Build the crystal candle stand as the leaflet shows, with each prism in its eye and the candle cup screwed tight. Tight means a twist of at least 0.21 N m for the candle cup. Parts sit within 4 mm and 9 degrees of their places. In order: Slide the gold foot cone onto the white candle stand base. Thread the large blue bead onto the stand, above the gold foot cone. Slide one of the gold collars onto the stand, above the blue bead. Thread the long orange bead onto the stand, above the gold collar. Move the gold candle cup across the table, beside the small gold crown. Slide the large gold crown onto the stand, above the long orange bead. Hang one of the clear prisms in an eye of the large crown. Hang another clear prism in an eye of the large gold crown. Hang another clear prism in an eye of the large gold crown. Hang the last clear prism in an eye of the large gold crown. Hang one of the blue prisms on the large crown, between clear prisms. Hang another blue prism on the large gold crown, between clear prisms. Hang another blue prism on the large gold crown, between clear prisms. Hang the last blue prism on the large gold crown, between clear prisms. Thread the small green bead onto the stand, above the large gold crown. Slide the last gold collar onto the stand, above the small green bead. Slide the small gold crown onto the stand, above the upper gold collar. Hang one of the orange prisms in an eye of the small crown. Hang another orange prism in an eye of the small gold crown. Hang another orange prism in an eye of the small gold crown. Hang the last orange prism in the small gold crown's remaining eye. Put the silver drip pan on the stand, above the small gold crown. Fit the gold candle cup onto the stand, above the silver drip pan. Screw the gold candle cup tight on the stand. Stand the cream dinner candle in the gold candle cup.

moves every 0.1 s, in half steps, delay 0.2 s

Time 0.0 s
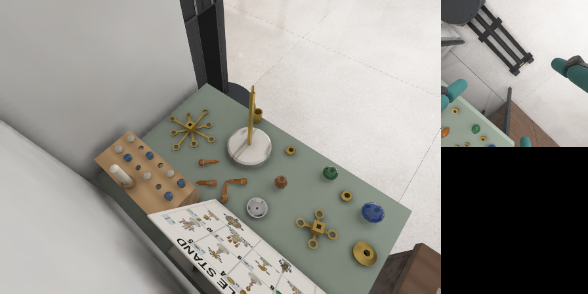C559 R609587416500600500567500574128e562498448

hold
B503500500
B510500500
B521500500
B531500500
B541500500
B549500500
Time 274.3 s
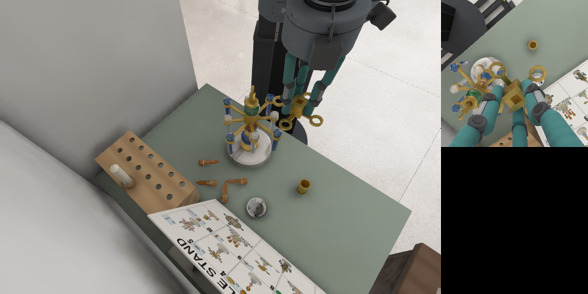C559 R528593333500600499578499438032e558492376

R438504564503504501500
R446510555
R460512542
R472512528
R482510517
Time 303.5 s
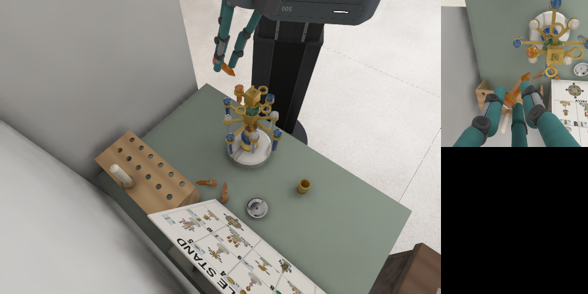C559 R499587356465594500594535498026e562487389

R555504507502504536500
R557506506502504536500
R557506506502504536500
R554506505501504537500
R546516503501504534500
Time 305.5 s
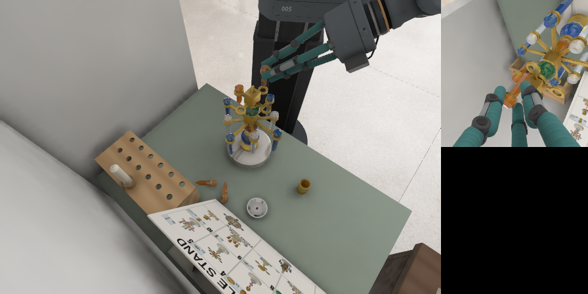C559 R522601358419558506558581495026e583503373

R500518500
R500518500
R500518500
R500516500
R502514499
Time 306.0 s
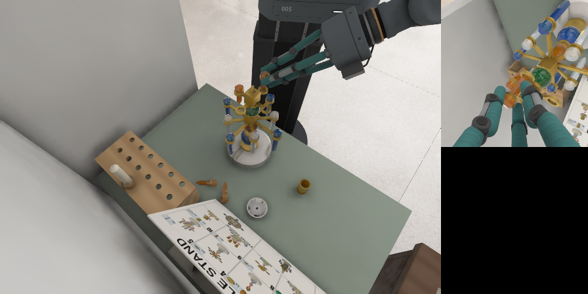C559 R522606358419558506558581495026e583507369

hold
hold
R500500500
hold
R500500500500500500511
hold
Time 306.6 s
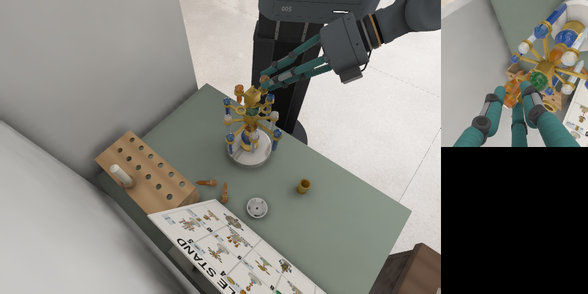C559 R522608358419558506558581495026e583508368

hold
hold
hold
hold
hold
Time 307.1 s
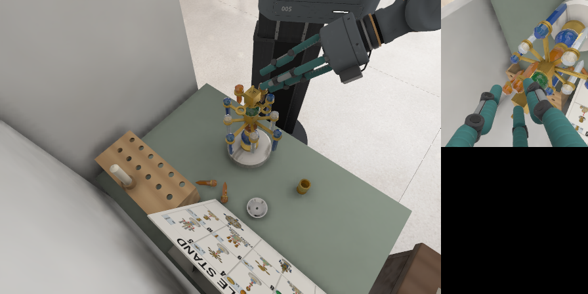C559 R522608358419558506558581495037e583508368

R506494499
R515486498
R525478495
R529474494
R527476495
R520484498
R509492499
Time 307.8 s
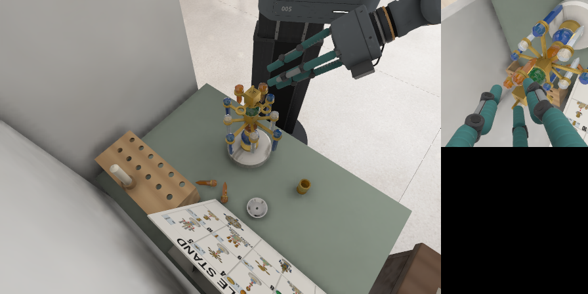C559 R528603357419558506558581495037e588504372

R502498499
hold
hold
R500500493499502498500
R500500484495504496500
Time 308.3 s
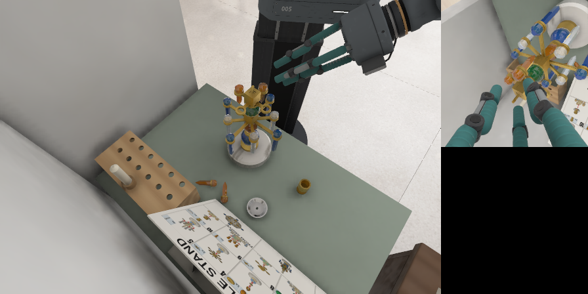C559 R529602356419558506558581495037e589504373

R501500469491510489500
R501502458490516483504
R502502448490520478500
R500502442487522478500
R501502439486524476500e469498483
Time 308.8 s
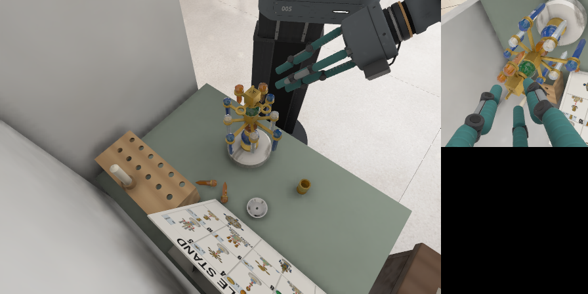C559 R530602349425566510564575484041e584501370

R499504440486524476500
R496506442486522476500
R490510443486522476500
R485516446484522477500
R478522450484524477500
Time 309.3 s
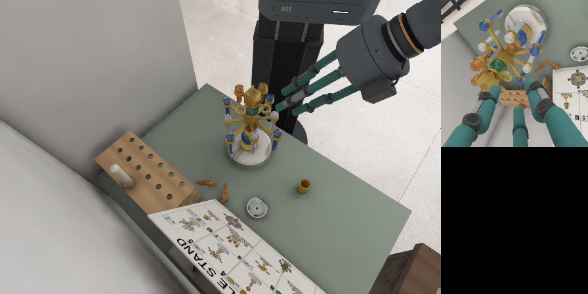C559 R530603333444582515572557461041e575502363

R468530454486524476500
R457540458486522476500
R444550464484522477500
R436558470483524475500
R433562472483522475500
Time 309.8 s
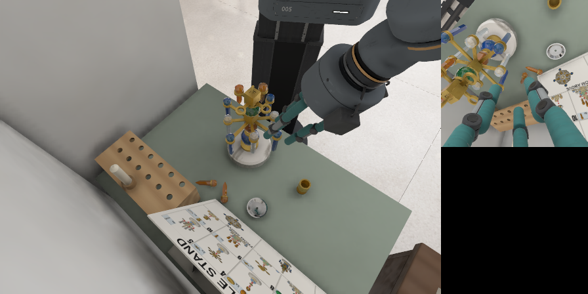C559 R521611320466593514571535439041e559506353

R430562472484522477500
R432564471486522476500
R435568473487520478500
R445572481487518482500
R459574489490514487500
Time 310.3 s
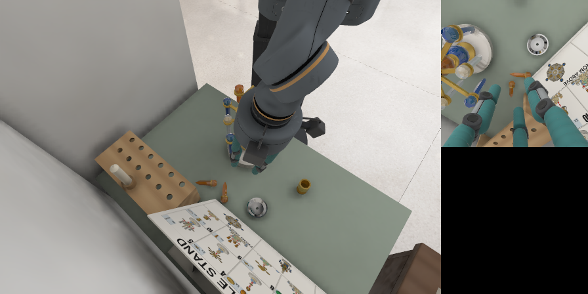C559 R504627312490599506561512422041e534518345

R474572499493508492500
R484570505495504496500
R491568508496502498500
R493568509497502499500e483550494
R493566509e488552495
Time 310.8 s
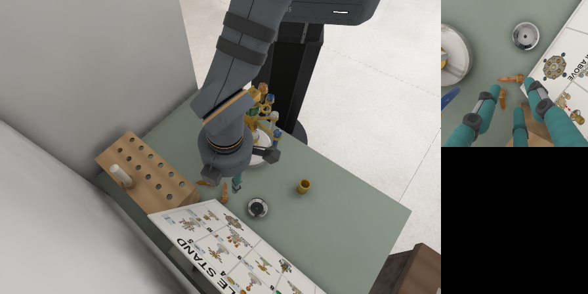C559 R495646310499600501554502416041e521531341

R495562508
R496546505497500499500
R498532504
R499514503
R501504502
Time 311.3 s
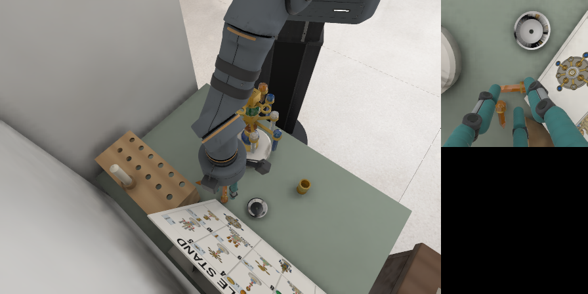C559 R493661312500600500554500416041e517542340

hold
hold
R500510500
R500518500
R500524500
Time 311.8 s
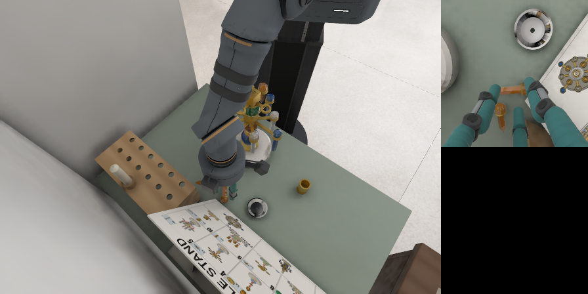C559 R493662312500600500554500416041e517543340

R500524500500498500500
R500522500
R500518500
R500516500
R499514498
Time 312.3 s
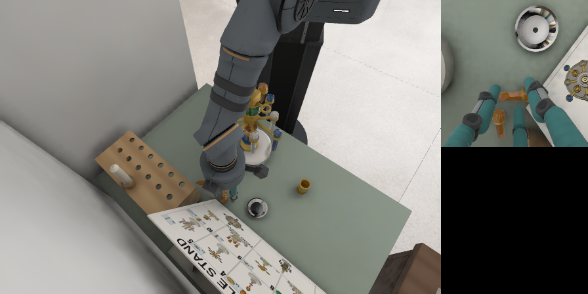C559 R493669312500600500554500416041e516548338

R499514498
R500512500
hold
R500502500
R500500500500500500479
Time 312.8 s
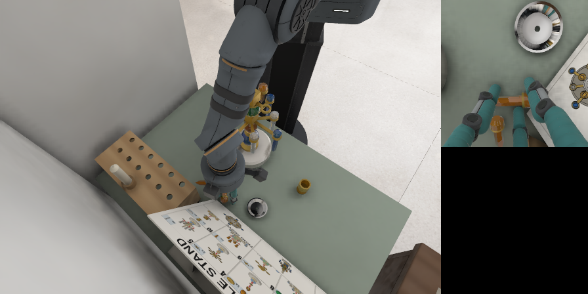C559 R493672312500600500554500416041e516550338

hold
hold
hold
hold
hold
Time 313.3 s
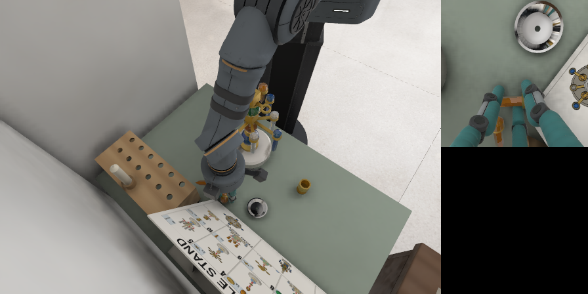C559 R493672312500600500554500416026e516550338

R500500500500500500494
hold
hold
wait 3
R501490502
R504478502
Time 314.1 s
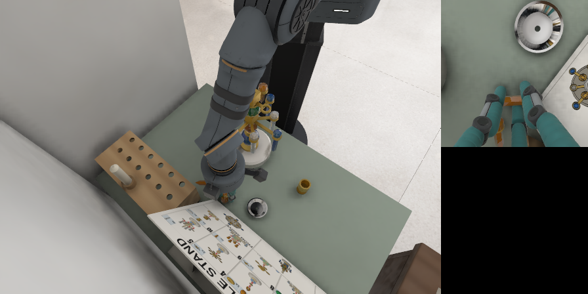C559 R493672312500600500554500416025e516550338

R505464501
R510456501500502500500
R517454497502510499500
R525458492502520499500
R535468484502528499500
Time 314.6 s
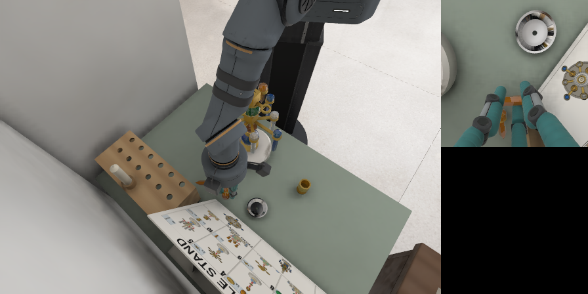C559 R495663312500600499552499414025e519542339

R540482481500534500500
R541490478500536500500
R541490478500536500500
R541490478500536500500
R542490480500536500500
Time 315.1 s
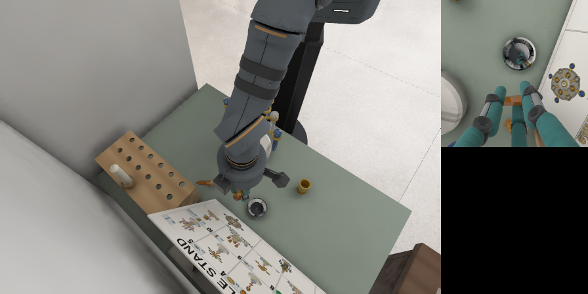C559 R505657307500600500523500403025e527538338

R542492480500538500500
R543494479500538500500
R545496478500536500500
R545498478500536500500
R544500481500536500500
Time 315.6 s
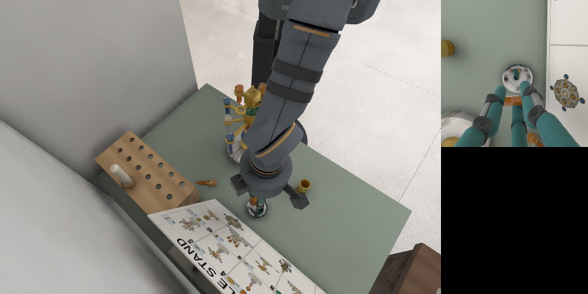C559 R517655302500600500489500401025e537538336

R546504480500536500500
R548506479500536500500
R548508479500536500500e537518497
R549510481499536498500
R551512479497536499500
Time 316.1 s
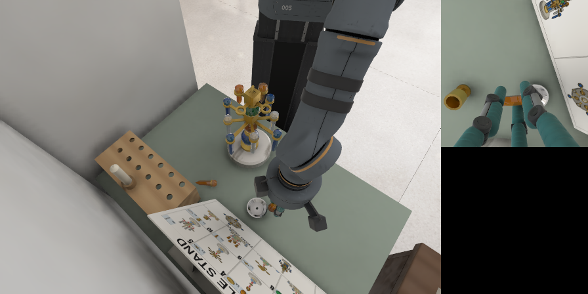C559 R530657296500600501456501410025e546540334

R552512478498538501500
R552514478500538500500
R552514478500536500500
R551514479500536500500
R547516482500534500500
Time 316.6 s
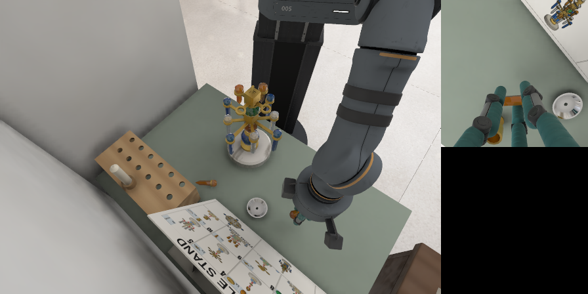C559 R544660290500600500428500431025e555546332

R541522483500528500500
R528530488497520499500
R515536494497510499500
R503534498
R500528500
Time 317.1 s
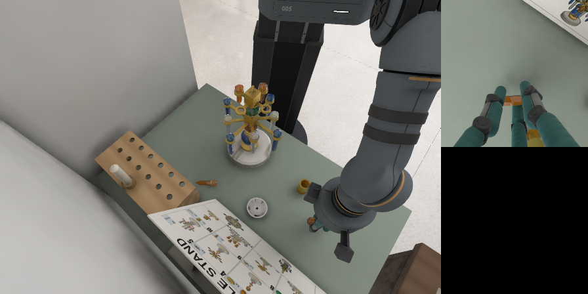C559 R553667287500600500414500449025e561553329

R500522500500500500500
R500514500
hold
R500502500
hold
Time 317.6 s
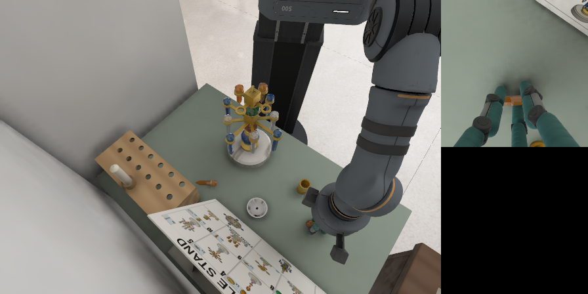C559 R553672287500600500414500449025e561557329

hold
R500500500500500500517
hold
hold
hold
hold
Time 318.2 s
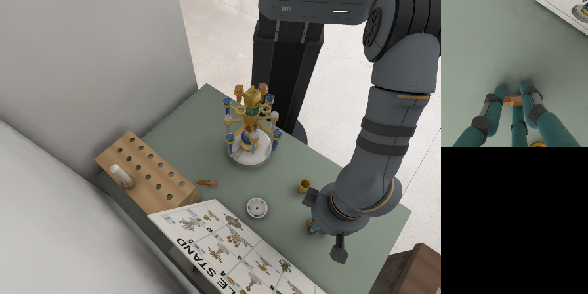C559 R553672287500600500414500449033e561557329

hold
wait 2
R500498500
R500490500
R500478500
R500466500
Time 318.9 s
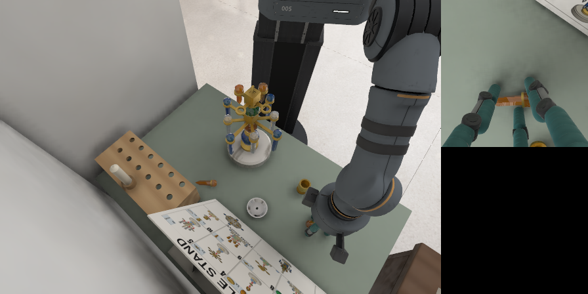C559 R553671287500600500414500449042e561557329

R498460501
R497464502499496494500
R495472503496492486500
R489484504494488478500
R486494504494484474500
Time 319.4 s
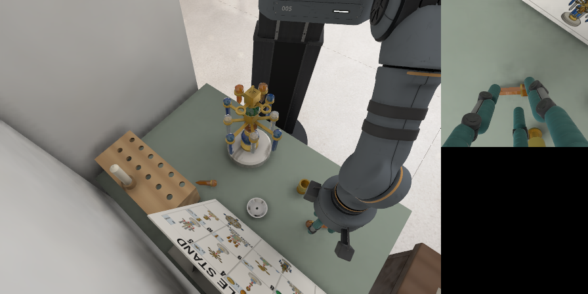C559 R552662287505600498416503446042e559549331

R483500503492482470500
R484504505491482468500
R484504505491482468500
R487502505491482468500
R486502504491482468500
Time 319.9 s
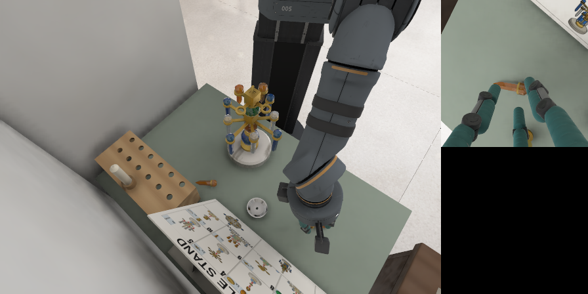C559 R548662288531595494429519432042e543550331

R486504504491482468500
R486502504490484471500
R489500504490486476500
R490500503494490482500
R494500501496494489500
